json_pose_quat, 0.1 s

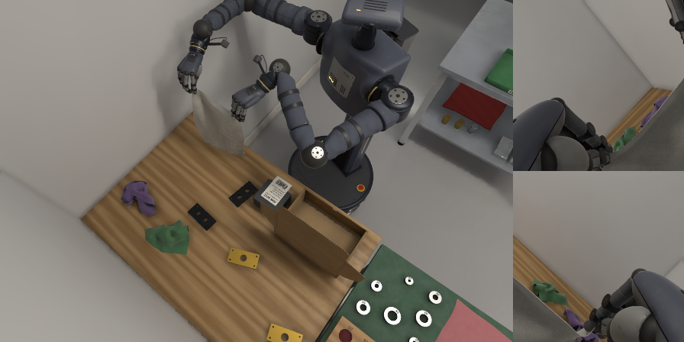R 614 -261 363, 33 29 -90, 73 53 44, 0, tips 11 53 122, 21 49 125, 1 51 126, -12 47 122, -27 49 110. L 533 -73 362, 43 4 -90, -90 2 -43, 0, tips 16 -48 124, 22 -55 127, 5 -43 123, -13 -47 122, -27 -49 109. Base. Camera 817 621 1386, -20 -40 -89, -85 52 -5
{"right": {"position": [0.614, -0.261, 0.363], "rotation": [0.084, 0.438, 0.870, 0.210], "gripper": 0.000, "thumb": [0.011, 0.053, 0.122], "index": [0.021, 0.049, 0.125], "middle": [0.001, 0.051, 0.126], "ring": [-0.012, 0.047, 0.122], "little": [-0.027, 0.049, 0.110]}, "left": {"position": [0.533, -0.073, 0.362], "rotation": [0.171, -0.686, 0.693, -0.144], "gripper": 0.000, "thumb": [0.016, -0.048, 0.124], "index": [0.022, -0.055, 0.127], "middle": [0.005, -0.043, 0.123], "ring": [-0.013, -0.047, 0.122], "little": [-0.027, -0.049, 0.109]}, "base": [0.000, 0.000, 0.000]}

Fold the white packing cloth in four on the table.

{"right": {"thumb": [0.018, 0.076, 0.110], "index": [0.019, 0.032, 0.117], "middle": [0.005, 0.041, 0.121]}, "left": {"thumb": [0.019, -0.075, 0.110], "index": [0.019, -0.032, 0.117], "middle": [0.005, -0.039, 0.121]}}
